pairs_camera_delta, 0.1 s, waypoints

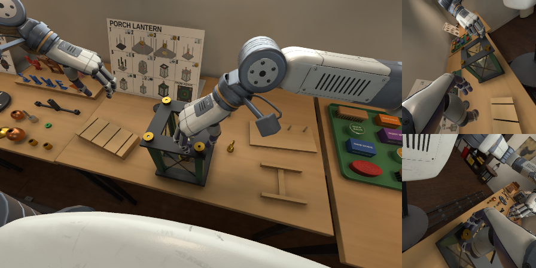R -5 28 422, 0 57 82, -98 15 -10, 30, tips 15 24 124, 24 69 125, 6 69 125, -10 40 66, -22 39 60. L -293 -119 503, 0 57 82, -100 1 -1, 44, tips 15 -17 124, 24 -77 125, 6 -76 125, -10 -40 66, -21 -39 59. Base. Head 14 55. Camera 1347, 0 -57 -82

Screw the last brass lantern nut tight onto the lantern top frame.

R: position x=+0 y=+0 z=+0 rotation rx=+0.0 ry=-15.5 rz=-22.1 grip=-5 thumb thumb_x=+0 thumb_y=+4 thumb_z=+0 index index_x=+0 index_y=-4 index_z=+0 middle middle_x=+0 middle_y=-4 middle_z=+0 ring ring_x=+0 ring_y=+0 ring_z=-1 little little_x=+0 little_y=+0 little_z=+0 | L: position x=+0 y=+1 z=+1 rotation rx=+0.0 ry=+0.3 rz=+0.5 grip=-1 thumb thumb_x=+0 thumb_y=+0 thumb_z=+0 index index_x=+0 index_y=+0 index_z=+0 middle middle_x=+0 middle_y=+0 middle_z=+0 ring ring_x=+0 ring_y=+0 ring_z=+0 little little_x=+0 little_y=+0 little_z=+0 | base forward=+0 left=+0 turn_left=+0.0 | head pan=+0.7 tilt=-0.2
